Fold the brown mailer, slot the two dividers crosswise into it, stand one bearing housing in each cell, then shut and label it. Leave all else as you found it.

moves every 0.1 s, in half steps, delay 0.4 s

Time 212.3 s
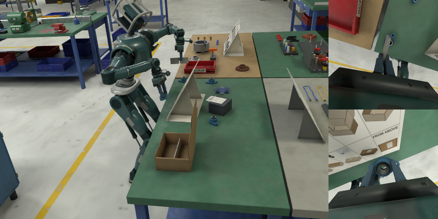C527 R482710708521597489461499408044e406658676 L519703852500600500491500400005e500656924

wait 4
B500498500
B500496501
B501493501
B501491501
B501490501
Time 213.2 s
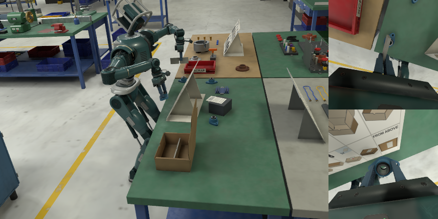C527 R482711708521597489461499408044e406658675 L519703852500600500491500400005e500656924

B501488501
R499496502 B501486502
B501484502
B501482502
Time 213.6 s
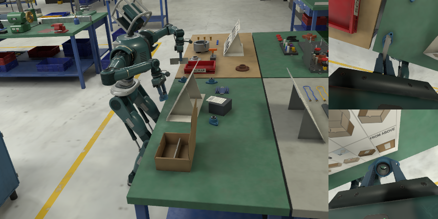C527 R481711705521597490461499408044e406658673 L518703849500600500491500400005e499656922

B502480503
B502478503
B502476503
B502475503
